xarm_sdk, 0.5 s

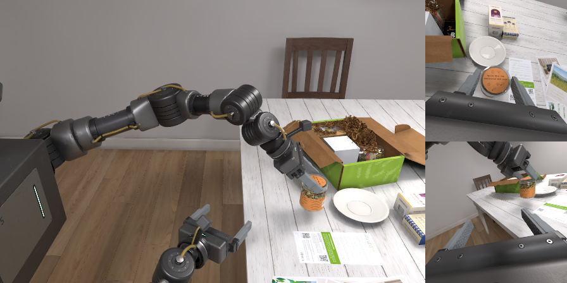R 589 77 87, 49 87 -9, 87 -49 0, 106. L 823 194 121, 73 -6 -68, -8 -100 0, 65. Camera 588 -562 665, -4 87 -50, 100 4 -1
right.set_servo_cartesian([588.9, 76.9, 86.5, -177.5, -84.8, 58.1])
right.set_gripper_position(819)
left.set_servo_cartesian([823.0, 194.2, 120.8, 179.7, -47.0, -4.5])
left.set_gripper_position(503)

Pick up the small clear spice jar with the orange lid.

right.set_servo_cartesian([588.6, 76.8, 86.7, -177.4, -84.8, 57.9])
right.set_gripper_position(815)
left.set_servo_cartesian([793.5, 179.6, 135.0, 179.7, -46.9, -6.8])
left.set_gripper_position(427)
